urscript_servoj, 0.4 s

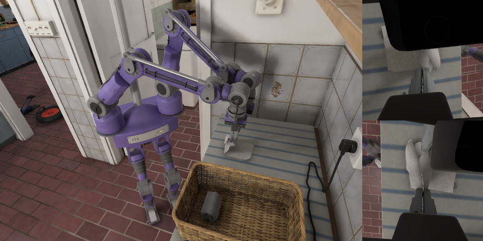R joints -44 46 102 3 89 -91, 436 288 91, -11 5 -99, 71 70 -4, 2. L joints 28 14 122 10 92 -74, 380 351 88, -3 -17 -99, -71 -69 14, 2. Torso joints 327. Camera 1007 -160 715, -76 29 -58, 41 91 -8
servoj([-0.7654, 0.7963, 1.7816, 0.0514, 1.5588, -1.5796]) # right
rq_move(248) # right
servoj([0.4944, 0.2494, 2.1356, 0.1734, 1.6068, -1.2945]) # left
rq_move(248) # left
set_torso([0.327])

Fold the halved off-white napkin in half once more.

servoj([-0.7653, 0.7963, 1.7830, 0.0508, 1.5569, -1.5795]) # right
rq_move(242) # right
servoj([0.4938, 0.2461, 2.1353, 0.1721, 1.6045, -1.2936]) # left
rq_move(239) # left
